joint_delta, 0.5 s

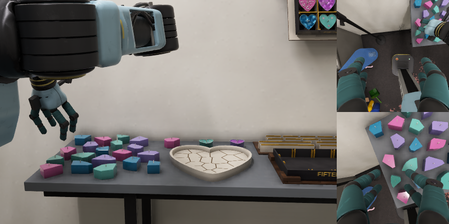R joints 92 18 -99 101 -112 78 13, 491 5 951, 37 2 -93, -27 -95 -13, 50, tips 19 -33 131, 19 33 131, -19 33 131, -19 -33 131. L joints 127 60 -77 125 -58 110 -18, 323 202 1214, 20 0 -98, 0 -100 0, 112, tips 19 66 131, 19 -66 131, -19 -66 131, -19 66 131. Torso joints 705. Base. Camera -357 -456 1197, 96 18 -22, 19 -98 -1

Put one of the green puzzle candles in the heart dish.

R540446447488450507446501t500500500i500500500m500500500r500500500 L501499501498501501500500 T499 B500500500
